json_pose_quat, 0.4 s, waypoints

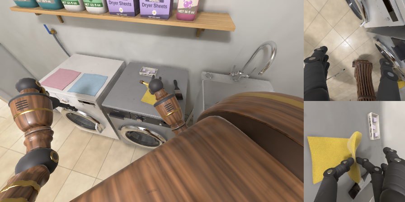R 612 -350 96, 61 -33 -72, 47 -59 66, 1, tips 0 -10 145, 23 78 145, 0 9 148, -23 78 145. L 699 237 90, 0 0 -100, 0 -100 0, 126, tips 0 76 145, 23 -74 147, 0 -74 147, -23 -74 147. Camera 115 -39 675, 54 -32 -78, -51 -86 0
{"right": {"position": [0.612, -0.350, 0.096], "rotation": [0.287, 0.860, 0.349, 0.236], "gripper": 0.001, "thumb": [0.000, -0.010, 0.145], "index": [0.023, 0.078, 0.145], "middle": [0.000, 0.009, 0.148], "ring": [-0.023, 0.078, 0.145]}, "left": {"position": [0.699, 0.237, 0.090], "rotation": [0.000, -1.000, 0.000, 0.001], "gripper": 0.126, "thumb": [0.000, 0.076, 0.145], "index": [0.023, -0.074, 0.147], "middle": [0.000, -0.074, 0.147], "ring": [-0.023, -0.074, 0.147]}}

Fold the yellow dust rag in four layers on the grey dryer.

{"right": {"position": [0.589, -0.323, 0.063], "rotation": [0.349, 0.832, 0.346, 0.259], "gripper": 0.000, "thumb": [0.000, 0.002, 0.140], "middle": [0.000, -0.011, 0.138]}, "left": {"position": [0.699, 0.236, 0.090]}}
